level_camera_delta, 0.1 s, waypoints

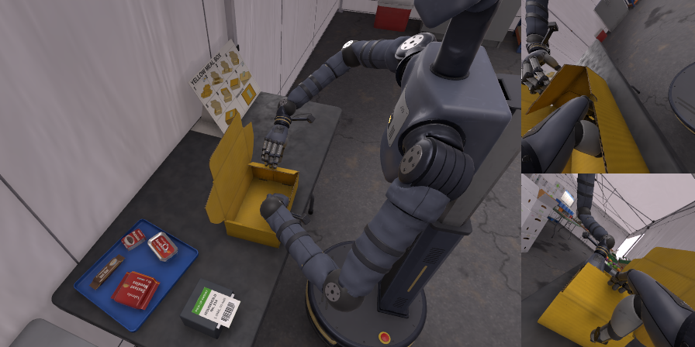R 37 884 871, -16 85 -49, -26 -52 -82, 85, tips 15 -3 124, 21 99 125, 5 96 125, -13 97 121, -28 98 106. L 38 980 694, -11 99 8, -31 5 -95, 16, tips 15 -31 124, 21 -62 125, 4 -62 126, -13 -63 121, -28 -65 109. Base. Camera 1759, -2 73 68, 100 3 0

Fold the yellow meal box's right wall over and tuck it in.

R497510494500500500501t500500500i500498500m500502501r500500501l500499500 L500510498501500500504t497505502i500501500m500500500r500500500l500500500 B500500500
